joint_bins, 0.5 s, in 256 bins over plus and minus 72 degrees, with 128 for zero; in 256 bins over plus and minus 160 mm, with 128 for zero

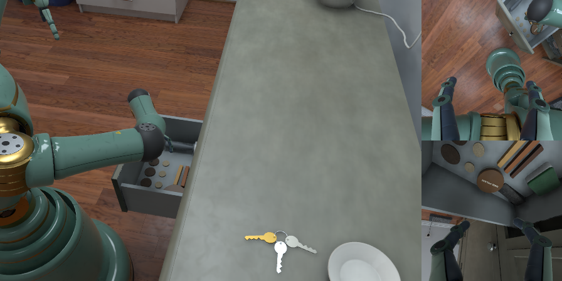R joints 86 10 -102 81 66 -110 79, 418 -71 167, -1 -62 -79, 100 -5 2, 55, tips 0 -33 96, 0 32 97. L joints 133 58 -70 124 -47 115 -10, 276 173 511, 0 0 -100, 0 -100 0, 83, tips 0 50 96, 0 -49 97. Torso joints 164. Camera 153 -690 978, 39 54 -75, 82 -57 2

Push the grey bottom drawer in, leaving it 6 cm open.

155 99 103 151 156 136 143 96 128 131 128 128 119 128 128 128 128 128 128 128 128 255 128 128 128 128 128 128 127
